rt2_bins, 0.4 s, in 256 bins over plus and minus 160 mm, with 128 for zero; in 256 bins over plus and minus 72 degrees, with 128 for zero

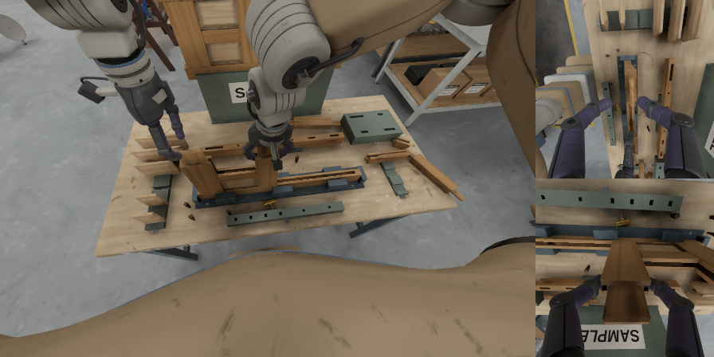R 391 -45 215, 20 3 -98, 0 100 3, 53, tips 0 -36 146, 0 34 147. L 378 147 312, 0 2 -100, 100 -1 0, 37, tips 0 27 146, 0 -26 146. Base. Camera 110 -8 610, 47 -7 -88, -13 -99 0

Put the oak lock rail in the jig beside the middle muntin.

0 128 129 121 128 128 128 104 128 113 129 128 145 129 128 128 128 128 128 128 181 128 128 128 128 128 128 128 128 128
